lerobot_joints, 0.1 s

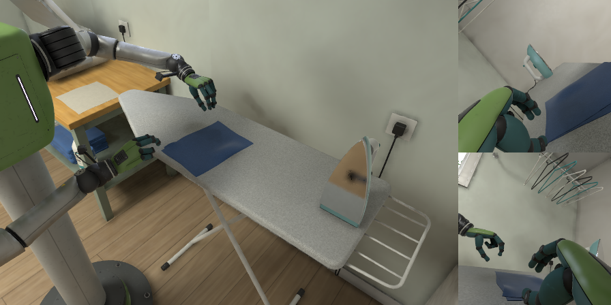R joints 26 6 -92 99 -80 -26 126, 251 305 932, 11 90 -42, 47 32 82, 34, tips 15 23 124, 23 71 125, 6 72 125, -10 40 66, -21 39 59. L joints 113 141 -122 102 144 -42 -88, 265 588 946, 54 -11 -83, -81 17 -56, 34, tips 15 -23 125, 24 -71 126, 6 -71 125, -10 -40 66, -21 -39 59. Camera 916 -253 1590, -43 65 -63, 83 55 0
{"right_j1.pos": 26.0, "right_j2.pos": 5.6, "right_j3.pos": -91.8, "right_j4.pos": 99.4, "right_j5.pos": -79.6, "right_j6.pos": -26.1, "right_j7.pos": 125.9, "right_grip.pos": 35, "right_thumb_x.pos": 14.7, "right_thumb_y.pos": 22.6, "right_thumb_z.pos": 124.2, "right_index_x.pos": 23.3, "right_index_y.pos": 71.2, "right_index_z.pos": 125.3, "right_middle_x.pos": 6.3, "right_middle_y.pos": 71.5, "right_middle_z.pos": 125.1, "right_ring_x.pos": -9.9, "right_ring_y.pos": 40.1, "right_ring_z.pos": 65.9, "right_little_x.pos": -21.1, "right_little_y.pos": 38.8, "right_little_z.pos": 59.5, "left_j1.pos": 112.6, "left_j2.pos": 140.8, "left_j3.pos": -122.4, "left_j4.pos": 102.1, "left_j5.pos": 144.1, "left_j6.pos": -41.7, "left_j7.pos": -87.9, "left_grip.pos": 35, "left_thumb_x.pos": 14.6, "left_thumb_y.pos": -22.7, "left_thumb_z.pos": 124.5, "left_index_x.pos": 23.5, "left_index_y.pos": -71.2, "left_index_z.pos": 125.6, "left_middle_x.pos": 6.5, "left_middle_y.pos": -71.4, "left_middle_z.pos": 125.2, "left_ring_x.pos": -9.6, "left_ring_y.pos": -40.4, "left_ring_z.pos": 66.3, "left_little_x.pos": -21.5, "left_little_y.pos": -39.2, "left_little_z.pos": 59.2}

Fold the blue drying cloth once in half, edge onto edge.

{"right_j1.pos": 26.4, "right_j2.pos": 8.7, "right_j3.pos": -91.5, "right_j4.pos": 104.4, "right_j5.pos": -75.7, "right_j6.pos": -26.2, "right_j7.pos": 121.8, "right_grip.pos": 44, "right_thumb_x.pos": 14.7, "right_thumb_y.pos": 16.6, "right_thumb_z.pos": 124.2, "right_index_x.pos": 23.3, "right_index_y.pos": 76.2, "right_index_z.pos": 125.3, "right_middle_x.pos": 6.3, "right_middle_y.pos": 76.5, "right_middle_z.pos": 125.1, "right_ring_x.pos": -9.9, "right_ring_y.pos": 40.1, "right_ring_z.pos": 66.5, "right_little_x.pos": -20.9, "right_little_y.pos": 39.3, "right_little_z.pos": 58.7, "left_j1.pos": 104.8, "left_j2.pos": 137.5, "left_j3.pos": -116.0, "left_j4.pos": 104.2, "left_j5.pos": 143.6, "left_j6.pos": -40.7, "left_j7.pos": -81.9, "left_grip.pos": 44, "left_thumb_x.pos": 14.6, "left_thumb_y.pos": -16.7, "left_thumb_z.pos": 124.5, "left_index_x.pos": 23.5, "left_index_y.pos": -76.2, "left_index_z.pos": 125.6, "left_middle_x.pos": 6.5, "left_middle_y.pos": -76.4, "left_middle_z.pos": 125.2, "left_ring_x.pos": -9.6, "left_ring_y.pos": -40.2, "left_ring_z.pos": 65.6, "left_little_x.pos": -20.9, "left_little_y.pos": -39.5, "left_little_z.pos": 58.4}
